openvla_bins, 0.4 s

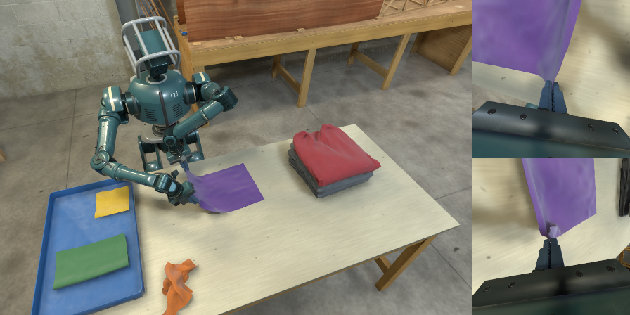R -183 193 1268, 50 44 75, 79 -58 -19, 2. L -248 53 1411, 22 69 69, -93 37 -8, 2. Base. Camera 1938, 0 -71 -70

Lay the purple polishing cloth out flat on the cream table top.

112 150 142 128 124 131 0 112 149 142 133 136 119 1 128 128 128
